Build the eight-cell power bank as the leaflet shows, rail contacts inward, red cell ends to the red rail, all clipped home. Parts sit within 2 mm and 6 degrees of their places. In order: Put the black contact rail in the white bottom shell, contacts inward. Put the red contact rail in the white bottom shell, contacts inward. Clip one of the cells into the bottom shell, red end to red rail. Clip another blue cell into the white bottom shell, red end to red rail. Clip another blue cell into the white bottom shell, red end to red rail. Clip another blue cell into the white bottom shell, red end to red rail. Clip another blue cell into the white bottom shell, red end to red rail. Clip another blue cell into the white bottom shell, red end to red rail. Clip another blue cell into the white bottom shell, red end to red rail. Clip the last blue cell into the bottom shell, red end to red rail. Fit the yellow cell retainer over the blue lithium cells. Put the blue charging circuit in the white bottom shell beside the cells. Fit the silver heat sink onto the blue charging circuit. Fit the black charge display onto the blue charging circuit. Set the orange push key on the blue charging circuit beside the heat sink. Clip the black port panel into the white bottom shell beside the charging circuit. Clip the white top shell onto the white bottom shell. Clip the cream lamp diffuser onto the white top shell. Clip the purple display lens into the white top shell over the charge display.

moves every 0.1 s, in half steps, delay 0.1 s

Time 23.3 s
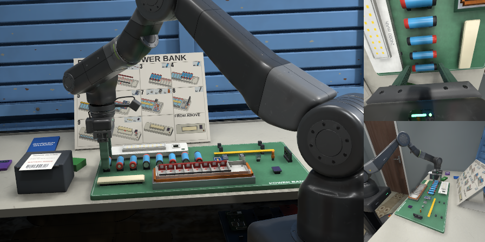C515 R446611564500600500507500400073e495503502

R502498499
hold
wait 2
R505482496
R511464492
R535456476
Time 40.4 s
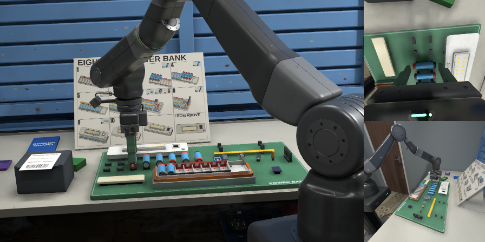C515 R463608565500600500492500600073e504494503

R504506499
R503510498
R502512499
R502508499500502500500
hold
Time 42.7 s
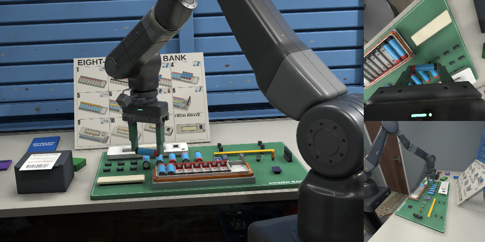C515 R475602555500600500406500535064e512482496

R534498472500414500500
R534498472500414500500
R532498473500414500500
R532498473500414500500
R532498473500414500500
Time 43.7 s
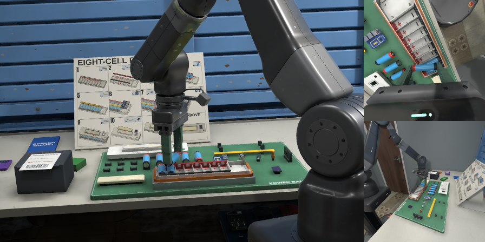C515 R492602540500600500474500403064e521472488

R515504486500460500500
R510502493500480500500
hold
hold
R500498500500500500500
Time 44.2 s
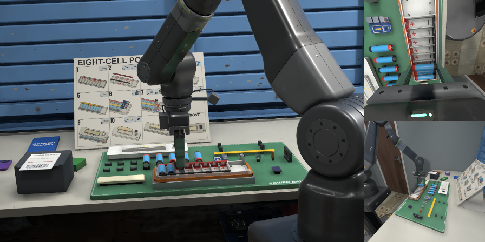C515 R496603537500600500507500400064e522471487

hold
R502500499
R502502499
R500508497
R500512497
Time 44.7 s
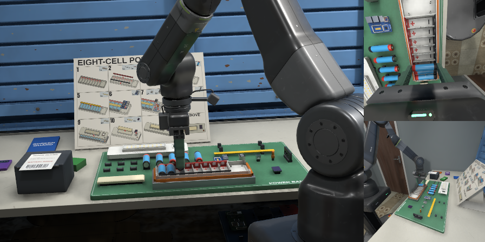C515 R495603537500600500507500400064e522471487

R502514499
R503510500
R503504498
R503500498500500500510
R502500499500500500506
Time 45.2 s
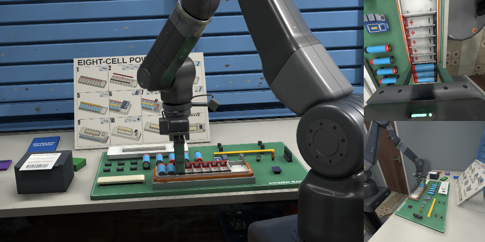C515 R495606537500600500507500400064e520473489

hold
hold
hold
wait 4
R502492499
R502486499
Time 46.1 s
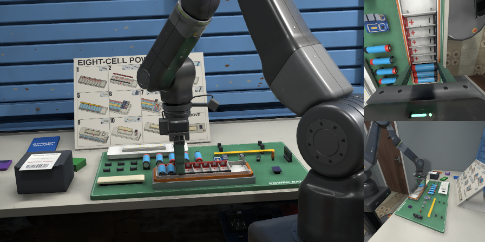C515 R495606537500600500507500400070e520473489

R503486498
R503488498
R502492499
hold
hold
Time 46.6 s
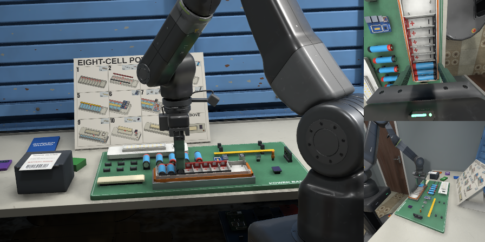C515 R495604537500600500507500400070e522471487

R502498499500500500474
hold
hold
hold
hold
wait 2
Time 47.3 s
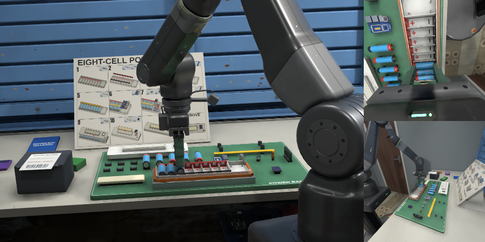C515 R495604537500600500507500400044e522471487

hold
R502504499
R502510499
R502512499
R502514499
R502516499
R502514499
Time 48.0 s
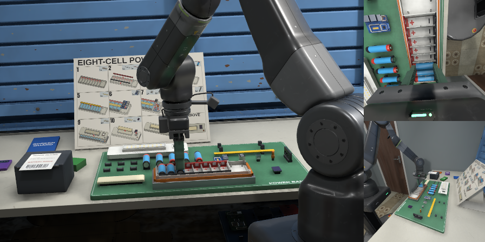C515 R495606537500600500507500400044e521473489

hold
hold
R502498499
R497484502500500500529
R481476522
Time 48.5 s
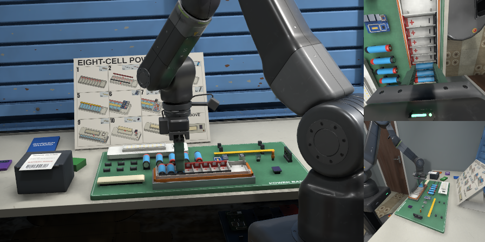C515 R495606537500600500507500400044e521473489

R467476543
R454486558
R444494568
R442500572
R443502571
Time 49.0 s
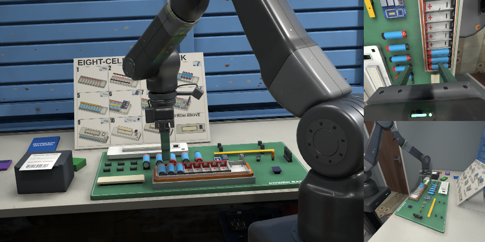C515 R485602550500600500507500400073e517477493

R450508560
R459518549501500502500
R476526528
R493528510
R501516502
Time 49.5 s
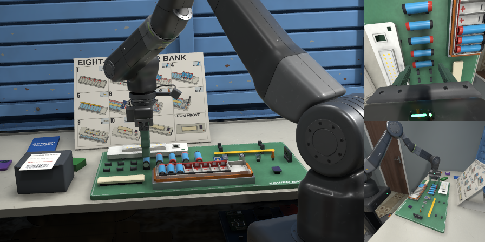C515 R472606565500600500507500400073e509489503

R502504499
R502500499
hold
hold
R503502498
R503508498
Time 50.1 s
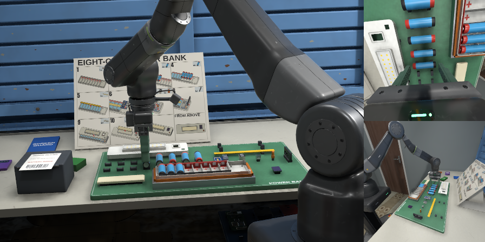C515 R472608565500600500507500400073e508491504

R502512499
R503512500
R503506500
R502500499
R502498499500500500478
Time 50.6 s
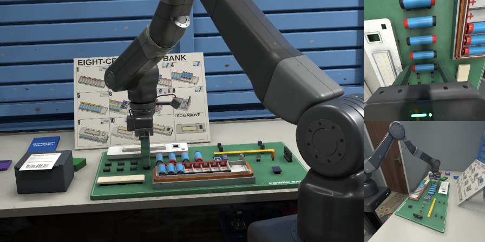C515 R472611566500600500507500400073e508492505

hold
hold
hold
hold
hold
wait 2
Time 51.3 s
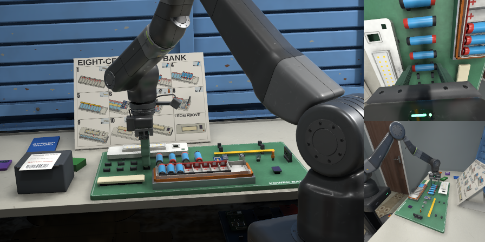C515 R472611566500600500507500400064e508492505

R505480496
R513462488
R536454465
R558460444
R574474432
R579488425
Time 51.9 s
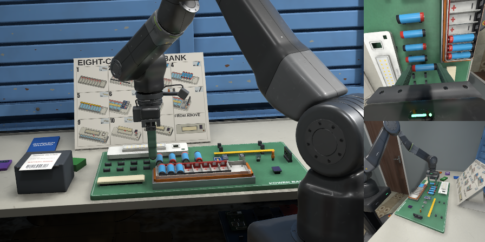C515 R479603558500600500507500400064e514482498

R579496425
R575500430
R559504445
R538504464
R518502481
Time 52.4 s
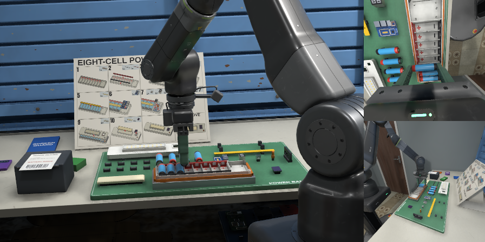C515 R499602540500600500507500400064e524471488

hold
hold
R502498499
hold
R502500499
R502504499
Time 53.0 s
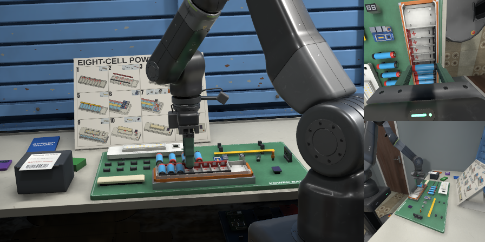C515 R501603537500600500507500400064e525470487

R502510499
R502512499
R502512499
R502510499
hold
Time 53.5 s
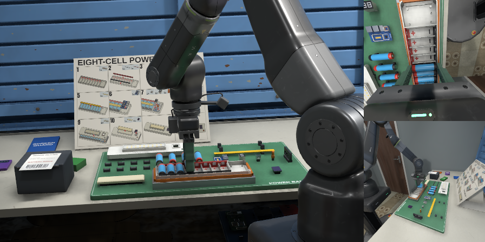C515 R501606537500600500507500400064e523471489

R502500499501500502510
R502498499500500500506
R502498499500500500500
hold
hold
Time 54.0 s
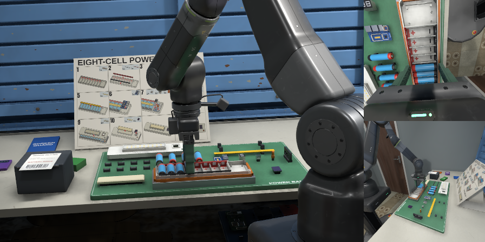C515 R501606537500600500507500400074e523472489

hold
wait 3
R502494499
R502488499
R502484499
R502486499
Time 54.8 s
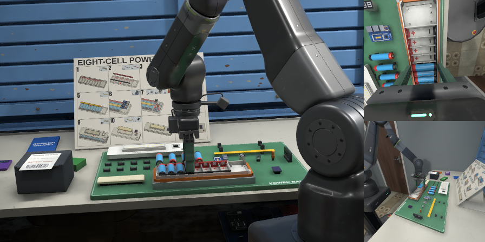C515 R501605537500600500507500400070e524471489

R502492499
hold
R500498497500500500474
hold
R502498499
